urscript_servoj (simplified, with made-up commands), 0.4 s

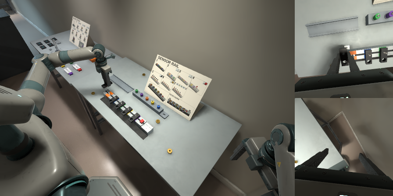R joints 105 70 -82 99 -81 111 -108, 525 -498 245, 0 0 -100, -65 -76 0, 128. L joints 86 66 -79 107 90 -98 40, 554 430 107, 1 1 -100, 0 -100 -1, 29. Torso joints 652. Base. Camera 174 -387 814, 48 51 -71, 71 -70 -1
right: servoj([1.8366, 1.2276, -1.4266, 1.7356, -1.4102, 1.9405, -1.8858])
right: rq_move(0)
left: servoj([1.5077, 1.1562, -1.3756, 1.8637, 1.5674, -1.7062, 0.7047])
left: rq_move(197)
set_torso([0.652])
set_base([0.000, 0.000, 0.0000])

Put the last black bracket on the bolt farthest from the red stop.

right: servoj([1.8362, 1.2271, -1.4269, 1.7356, -1.4111, 1.9399, -1.8858])
left: servoj([1.4757, 1.1614, -1.3698, 2.0236, 1.5835, -1.6881, 0.8597])
left: rq_move(217)
